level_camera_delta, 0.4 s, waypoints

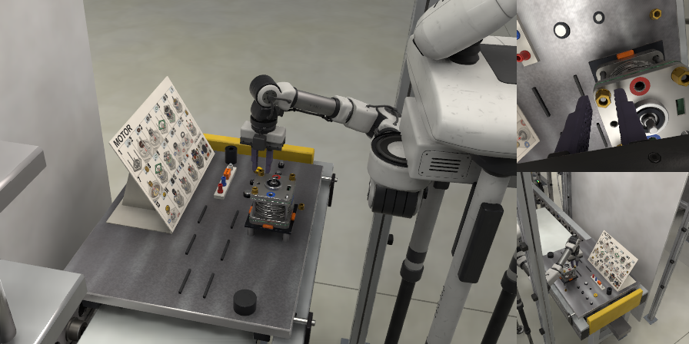R 36 802 1227, 0 100 0, 96 0 -27, 26. Base. Camera 965, 2 56 83, 100 -3 0

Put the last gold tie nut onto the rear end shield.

R547470512500503500504 B500500500
